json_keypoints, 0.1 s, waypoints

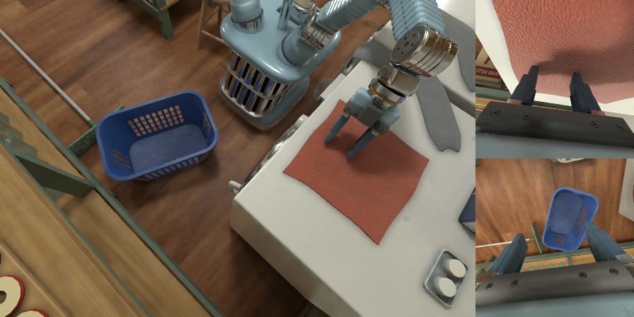R 424 -202 951, 0 0 -100, 0 100 0, 94. L 532 530 872, 55 5 -84, -9 100 0, 52. Camera 876 478 1371, -28 -19 -94, -67 74 5
{"right": {"points": [424.3, -202.0, 1071.2, 424.1, -259.1, 951.3, 424.1, -145.1, 951.1]}, "left": {"points": [465.9, 524.0, 972.0, 528.4, 565.7, 871.8, 534.7, 494.2, 871.6]}}

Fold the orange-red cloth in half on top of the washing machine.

{"right": {"points": [424.2, -202.0, 1071.3, 424.2, -259.0, 951.3, 424.2, -145.0, 951.3]}, "left": {"points": [431.8, 487.8, 971.5, 492.1, 531.9, 870.9, 501.2, 460.7, 870.8]}}
